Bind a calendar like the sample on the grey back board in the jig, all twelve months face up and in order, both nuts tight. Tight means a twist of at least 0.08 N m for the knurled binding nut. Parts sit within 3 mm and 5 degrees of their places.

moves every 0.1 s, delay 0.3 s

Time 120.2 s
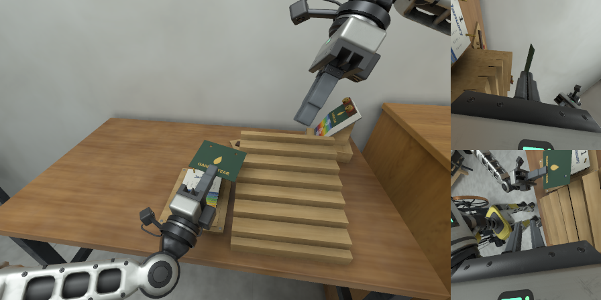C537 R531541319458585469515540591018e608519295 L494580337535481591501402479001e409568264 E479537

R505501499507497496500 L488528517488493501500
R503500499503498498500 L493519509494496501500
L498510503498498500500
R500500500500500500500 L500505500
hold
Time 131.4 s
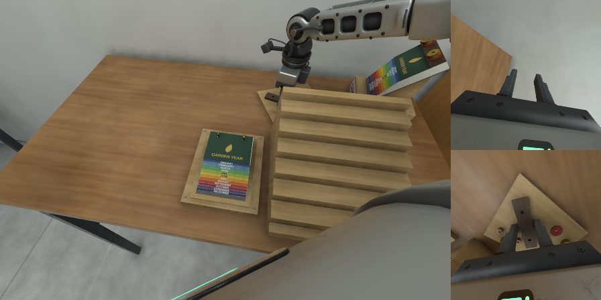C555 R545611371500600500544500590036e587527320 L385565328477523594495403522036e375520216 E477555

hold
R500499500
R500495500
R500489500
R500487500
R500488500
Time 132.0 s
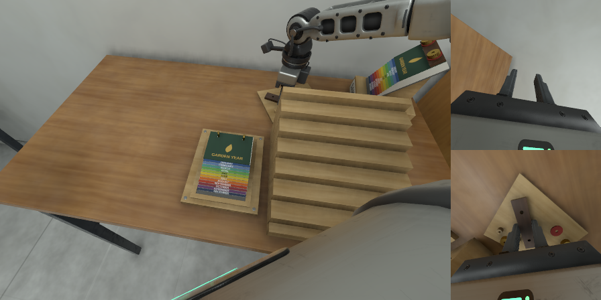C555 R545611371500600500544500590025e587527320 L385565328477523594495403522036e375520216 E477555

R500493500
hold
hold
R497494499
R492486496500499500500
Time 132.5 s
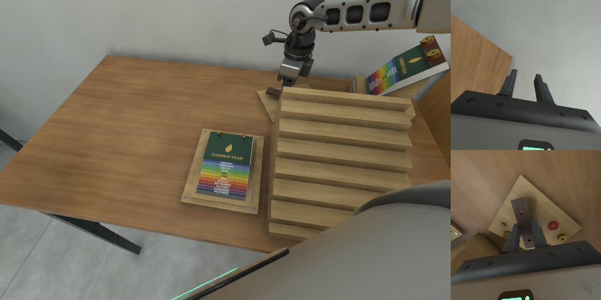C555 R545605371500600500544500590025e588525319 L385565328477523594495403522036e375520216 E477555

R481476492500497500500
R470471486500495500500
R458476480500493500500e486485506
R452486474499491500500
R451494466499490500500
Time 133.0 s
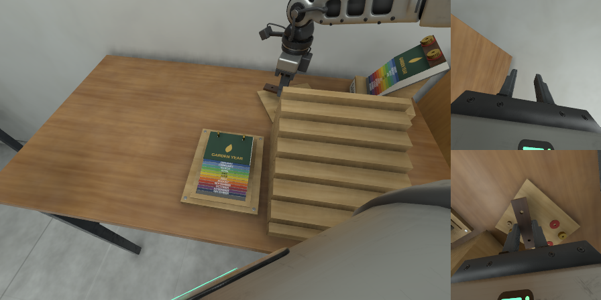C555 R541599370500600500543500590025e588523319 L385565328477523594495403522036e375520216 E477555

R454498459500490500500
R461500453500491500500
R469501450500491500500
R478503455499493501500e489496503
R485505463499496501500
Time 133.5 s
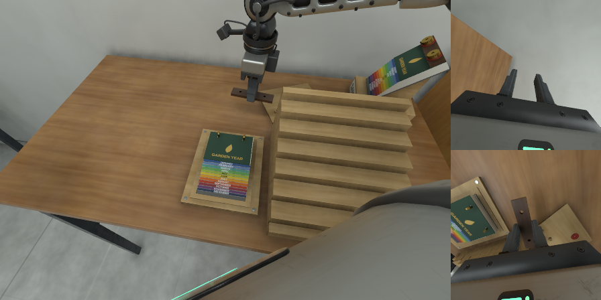C555 R516592353500600500527500596025e579518323 L385565328476523594495403522036e375520216 E477555

R492506475
R496506486
R499506494
R500508498
hold
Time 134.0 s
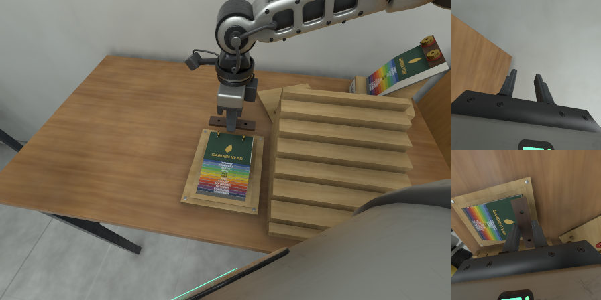C555 R505594332500600500517500599025e573516324 L385565328477523594495403522036e375520216 E477555

hold
R500500500
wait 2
R500502499
R500504498
R500506498
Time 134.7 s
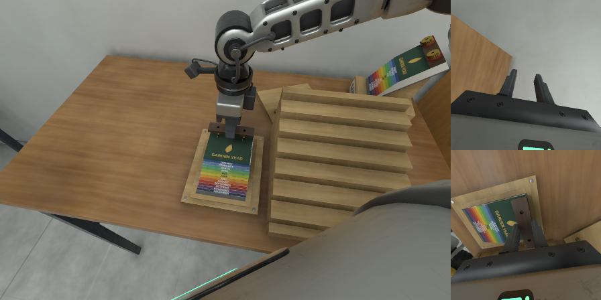C555 R505597330500600500517500599025e573517325 L385565328477523594495403522036e375520216 E477555

R500506499
R500505500
R500500500
hold
hold
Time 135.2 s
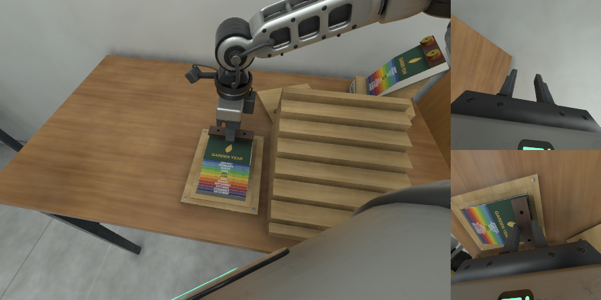C555 R505599329500600500517500599025e572519325 L385565328477523594495403522036e375520216 E477555

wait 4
R500500501
R500500501500499500500
R500501501
R500504501
R500506500
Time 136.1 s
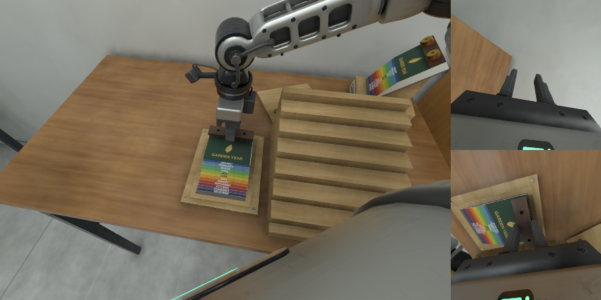C555 R505599329500600500517500599025e572519325 L385565328477523594495403522036e375520216 E477555

R500506500
R500505500
R500500500
hold
hold
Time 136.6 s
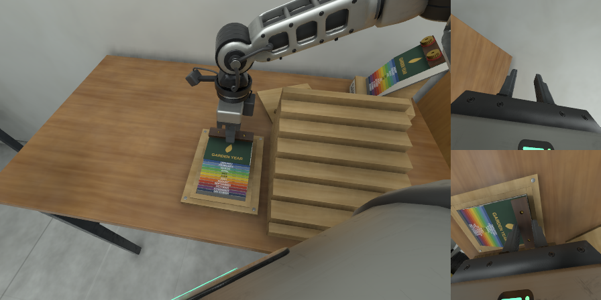C555 R505601330500600500516500599025e572520325 L385565328477523594495403522036e375520216 E477555

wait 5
R500500499500501500500
R500501499
R500504499
R500506499
R501506499
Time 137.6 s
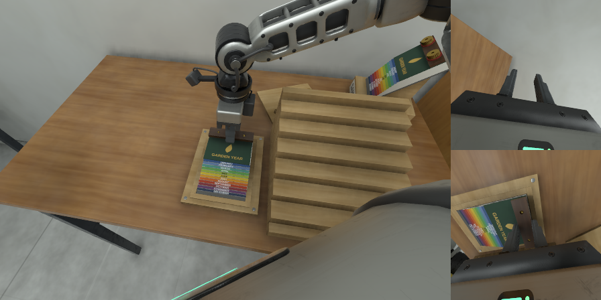C555 R505601329500600500517500599025e572520325 L385565328477523594495403522036e375520216 E477555

R501506499
hold
hold
R500501500500500500514
R500501500500500500507
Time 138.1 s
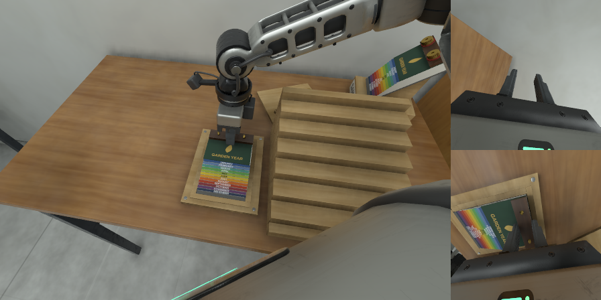C555 R505603329500600500517500599025e572521325 L385565328477523594495403522036e375520216 E477555

hold
R500501499
hold
R500497500
R500492501
